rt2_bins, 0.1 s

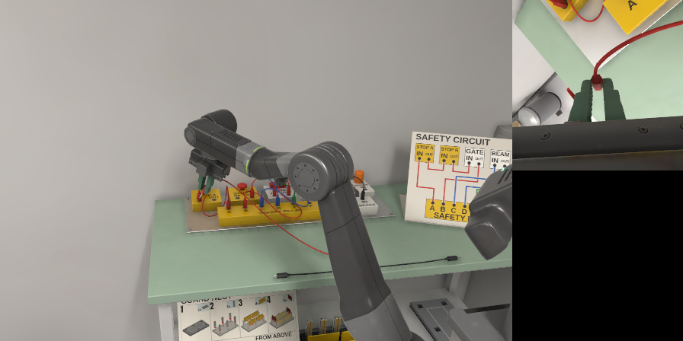R 633 344 1008, 29 18 -94, -57 -76 -32, 13. Base. Camera -498 411 1575, 89 -17 -41, -18 -98 2

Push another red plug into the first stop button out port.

0 139 125 127 120 120 137 255 128 128 128
